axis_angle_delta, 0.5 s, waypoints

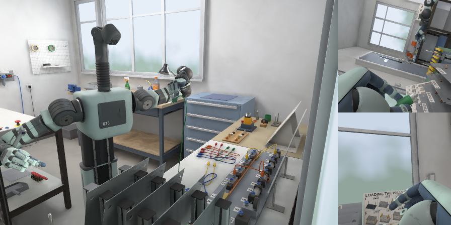R 447 -387 321, 57 72 -41, 81 -37 46, 17, tips 13 19 105, 13 60 105, 5 37 62, -8 34 55. L 376 189 430, 51 -37 -77, -13 86 -50, 2, tips 16 -28 104, 13 -49 105, 6 -37 53, -8 -36 47. Base. Camera 1168 -483 632, -75 61 -25, 63 78 -1

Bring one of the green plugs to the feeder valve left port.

right position: 0.1 0.0 0.0; rotation: 0.22 0.90 -0.39 0.1; gripper: 1.7; thumb: 0.0 0.0 0.0; index: 0.0 0.0 0.0; middle: 0.0 -0.1 0.0; ring: 0.0 0.0 -0.1
left position: 3.7 9.3 -6.7; rotation: 0.54 0.04 0.84 21.9; gripper: 0.0; thumb: 0.1 -1.6 -0.6; index: 0.3 1.7 -0.7; middle: 0.0 0.0 0.0; ring: 0.0 -0.1 -0.1
base: 0.0 0.0 0.0
